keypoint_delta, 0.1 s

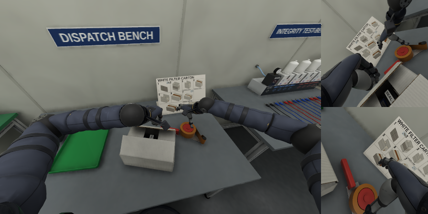R 151 507 465, -2 100 2, -42 -2 91, 96, tips 15 -31 111, 21 125 111, 4 126 112, -12 126 109, -29 121 88. L -14 408 347, 7 98 16, -42 17 -89, 0, tips 14 -43 122, 22 -51 126, 4 -50 125, -12 -50 122, -28 -53 109. Base. Head 7 41. Camera 1413, 0 66 75, 100 0 0

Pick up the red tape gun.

R531525491491498490519503501t500499500i500500501m500499501r500500500l499500500 L500500500t501499500i500502499m500500500r500500500l500500500 B500500500
